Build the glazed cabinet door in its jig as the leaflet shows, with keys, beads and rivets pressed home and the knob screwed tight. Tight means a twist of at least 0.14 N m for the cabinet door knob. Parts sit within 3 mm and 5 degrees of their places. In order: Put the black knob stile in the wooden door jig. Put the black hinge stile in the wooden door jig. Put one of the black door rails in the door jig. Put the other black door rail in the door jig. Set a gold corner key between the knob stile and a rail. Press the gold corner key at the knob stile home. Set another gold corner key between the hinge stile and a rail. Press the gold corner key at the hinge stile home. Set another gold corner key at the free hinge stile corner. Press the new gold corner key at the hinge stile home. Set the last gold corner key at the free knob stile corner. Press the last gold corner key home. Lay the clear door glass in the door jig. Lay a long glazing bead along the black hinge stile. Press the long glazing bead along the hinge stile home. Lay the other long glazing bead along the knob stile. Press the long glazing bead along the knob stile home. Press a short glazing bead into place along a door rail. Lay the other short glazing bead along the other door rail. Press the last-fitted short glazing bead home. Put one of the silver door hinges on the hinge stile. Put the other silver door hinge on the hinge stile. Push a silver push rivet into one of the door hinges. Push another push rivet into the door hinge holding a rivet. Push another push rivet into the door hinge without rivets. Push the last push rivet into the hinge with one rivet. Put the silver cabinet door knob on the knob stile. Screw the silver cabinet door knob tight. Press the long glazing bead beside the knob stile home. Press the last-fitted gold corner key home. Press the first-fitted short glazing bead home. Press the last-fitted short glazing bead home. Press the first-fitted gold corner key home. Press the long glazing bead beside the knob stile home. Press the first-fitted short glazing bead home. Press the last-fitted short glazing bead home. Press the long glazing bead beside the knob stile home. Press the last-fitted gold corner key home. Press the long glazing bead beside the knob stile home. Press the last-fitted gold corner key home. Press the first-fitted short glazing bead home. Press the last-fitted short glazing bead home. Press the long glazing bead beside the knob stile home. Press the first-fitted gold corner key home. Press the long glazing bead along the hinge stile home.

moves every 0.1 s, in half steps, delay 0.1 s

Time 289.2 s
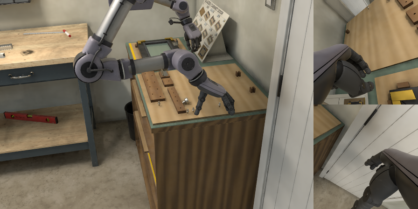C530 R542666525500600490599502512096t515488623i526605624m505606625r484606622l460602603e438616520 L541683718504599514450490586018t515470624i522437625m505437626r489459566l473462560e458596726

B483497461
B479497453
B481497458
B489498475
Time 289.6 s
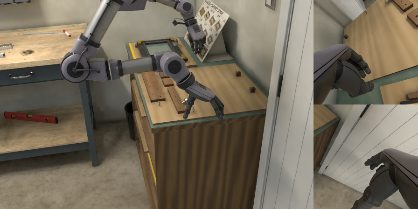C530 R530666518499600490600502503096t515488623i526605624m505606625r484606622l460602603e426616522 L546683710506599513458490590018t515470624i522437625m505437626r489459566l473462560e464596726

B494499485
B491497477
B484495461
B479494452
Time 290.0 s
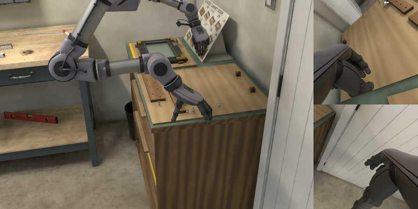C530 R522666514498600490600501497096t515488623i526605624m505606625r484606622l460602603e416616525 L549683705507599513463490592018t515470624i522437625m505437626r489459566l473462560e469596725

B481495457
B489497474
B494498484
B492496479
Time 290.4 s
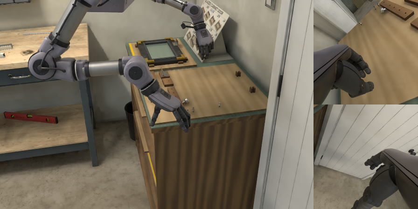C530 R502666506497600491599502484096t515488623i526605624m505606625r484606622l460602603e401616529 L553683691508599512475490596018t515470624i522437625m505437626r489459566l473462560e476596722

B485493464
B480491454
B481491456
B488494472
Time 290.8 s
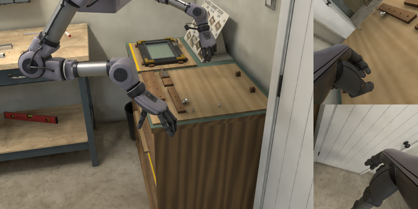C530 R489666501496600491597502476096t515488623i526605624m505606625r484606622l460602603e389616533 L556683681509599511484490598018t515470624i522437625m505437626r489459566l473462560e481596719

hold
hold
hold
hold
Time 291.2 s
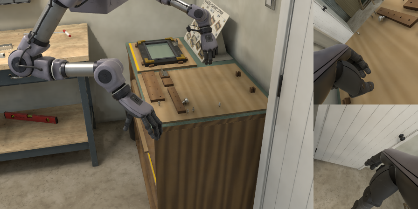C530 R480666498496600491596501471096t515488623i526605624m505606625r484606622l460602603e383616536 L557683675510599511489490599018t515470624i522437625m505437626r489459566l473462560e484596716

hold
hold
L482498502499514502500
L462494506499528502500
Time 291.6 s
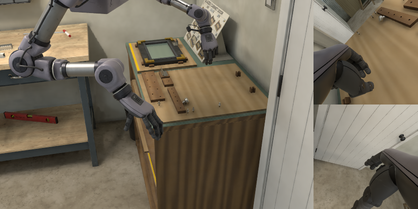C530 R481666498496600491596502471096t515488623i526605624m505606625r484606622l460602603e383616536 L557683675510599511488490599018t515470624i522437625m505437626r489459566l473462560e484596716

L451492508498536503500
L450492510498538503500
L449494507498538503500
L448494509498538503500
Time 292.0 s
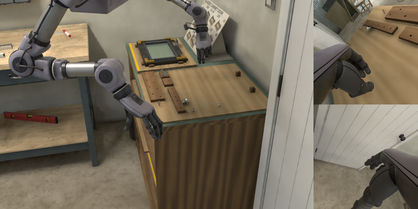C530 R481666498496600491596502471096t515488623i526605624m505606625r484606622l460602603e383616536 L549682676510599508508491599018t515470624i522437625m505437626r489459566l473462560e485588721

L448496509497538505500
L448496509498538506500
L449498507499538504500
L448500509499538504500
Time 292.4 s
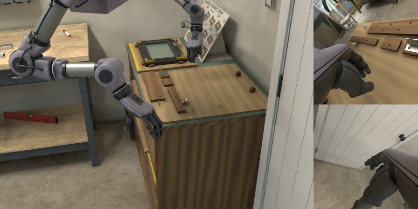C530 R481666498496600491596502471096t515488623i526605624m505606625r484606622l460602603e383616536 L538681678509599503538493592018t515470624i522437625m505437626r489459566l473462560e487581723

L448500509499540504500
L448502509499538504500
L448502509499538504500
L448504509501538506500
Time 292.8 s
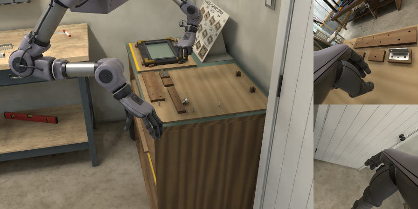C530 R481666498496600491596502471096t515488623i526605624m505606625r484606622l460602603e383616536 L527681679508600500562495578018t515470624i522437625m505437626r489459566l473462560e486579724

L449506507501540506500
L449508507501538506500
L449508507502538504500
L449508507502538504500
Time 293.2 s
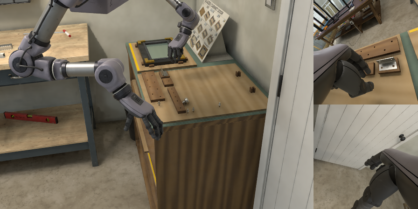C530 R481666498496600491596502471096t515488623i526605624m505606625r484606622l460602603e383616536 L516682681504600499581497559018t515470624i522437625m505437626r489459566l473462560e481583723

L448510506502538504500
L449512507502538504500
L451520508502538504500
L455524506502534504500
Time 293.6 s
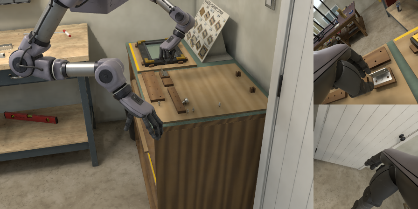C530 R481666498496600491596502471096t515488623i526605624m505606625r484606622l460602603e383616536 L506684683502600499594498534018t515470624i522437625m505437626r489459566l473462560e472590720

L469528503502522501500
L484526502502510501500
L497518501
hold
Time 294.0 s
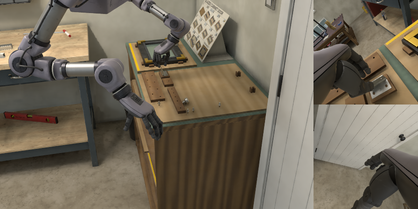C530 R481666498496600491596502471096t515488623i526605624m505606625r484606622l460602603e383616536 L499690684500600500598500518018t515470624i522437625m505437626r489459566l473462560e462600713

hold
hold
hold
L498516499
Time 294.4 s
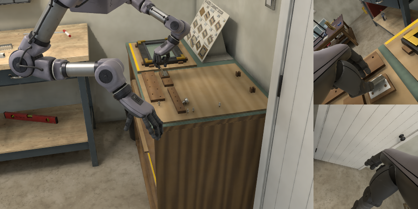C530 R481666498496600491596502471096t515488623i526605624m505606625r484606622l460602603e383616536 L499690683500600500598500518018t515470624i522437625m505437626r489459566l473462560e461602711

L498530499t500498500i500502500m500502500
L499534497t500495500i499505500m500506500
L501526498i499506500
L502514501501502498500t500495500i499506500m500506500
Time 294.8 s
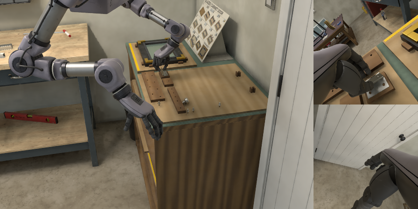C530 R481666498496600491596502471096t515488623i526605624m505606625r484606622l460602603e383616536 L499695683500600500598500518014t515468624i522439626m505439626r489459566l473462560e459607707

Lt500496500i499506500m500506500
L499500502t500496500i499506500m500506500
Lt500496500i500505499m500505499
Lm500502499
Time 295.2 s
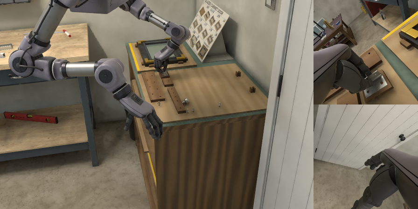C530 R481666498496600491596502471096t515488623i526605624m505606625r484606622l460602603e383616536 L499697683500600500599500517001t515462624i521446626m505447626r489459566l473462560e458609705

Lt501493497i500504498m500504498l500500499
Lt502485494i499507497m500507496r500500497l500500497
Lt502480491i499510496m500510495
Lt502481492i499510496m500509495r500500497l500500497
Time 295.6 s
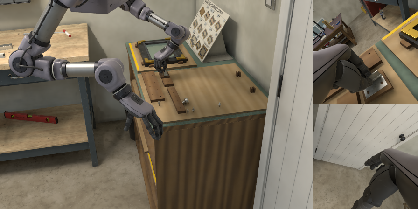C530 R481666498496600491596502471096t515488623i526605624m505606625r484606622l460602603e383616536 L499697683500600500599500517000t515461624i521448625m505448625r489459566l473462559e458609705

Lr500500497l500500498
Li499511496l500500498
Lr500500497l500500498
hold
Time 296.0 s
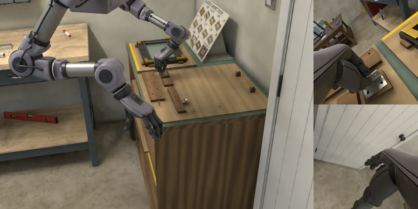C530 R481666498496600491596502471096t515488623i526605624m505606625r484606622l460602603e383616536 L499697683500600500599500517000t515460624i521448625m505449625r489459561l473462555e458609705

L502500501r500499497l500499498
hold
hold
Lr500499498l500499498
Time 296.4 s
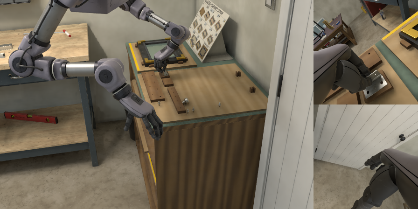C530 R481666498496600491596502471096t515488623i526605624m505606625r484606622l460602603e383616536 L499697683500600500599500517000t515460624i521448626m505449625r488459558l473461553e458609705

hold
L500492500
L500476500
L502462501
L502456501
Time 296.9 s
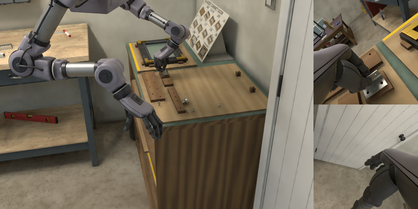C530 R481666498496600491596502471096t515488623i526605624m505606625r484606622l460602603e383616536 L499696683500600500599500517000t515460624i521448626m505449625r488458556l472460551e459607707

L500462500
L500472500
L500484500
hold
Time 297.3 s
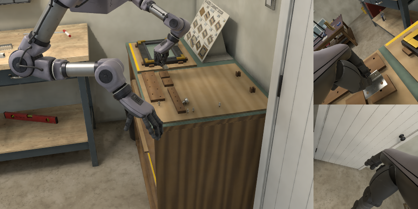C530 R481666498496600491596502471096t515488623i526605624m505606625r484606622l460602603e383616536 L499688683501600500599499517000t515460624i521448626m505449625r488458556l472460551e462598714

L500498500
hold
hold
B497498503
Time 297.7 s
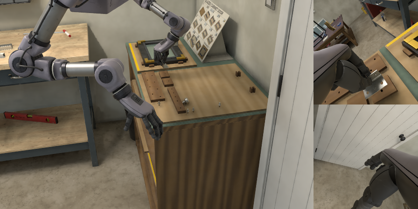C530 R481666498496600491596502471096t515488623i526605624m505606625r484606622l460602603e383616536 L499686683501600500599499517000t515460624i521448626m505449625r488458556l472460551e463596715

B490494510
B484491515
Lm500508496r500499500l500499500 B485492514
B490495509
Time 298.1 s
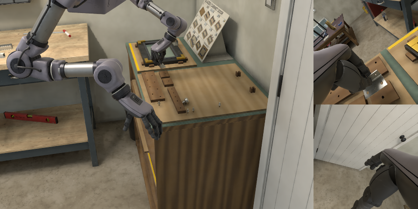C530 R479666498496600491596502473096t515488623i526605624m505606625r484606622l460602603e381616534 L493686684500600500598500519000t515460624i521448626m505449625r488458556l472460551e457596715

L504498501 B489495510
B485492514
B485492514
B490495509
